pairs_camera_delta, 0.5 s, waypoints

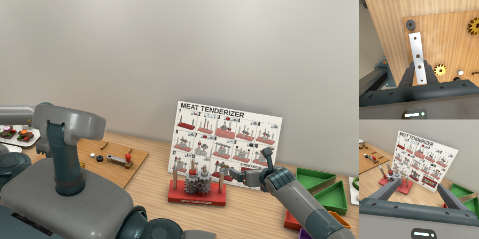R 245 173 1422, -15 -2 99, 99 -8 15, 128. L -491 195 1661, -2 82 57, 30 -53 79, 31. Base. Camera 1169, 2 -82 -57

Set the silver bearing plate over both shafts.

R: position x=+0 y=+0 z=+0 | L: position x=+1 y=+3 z=+1 | base forward=+0 left=+0 turn_left=+0.0
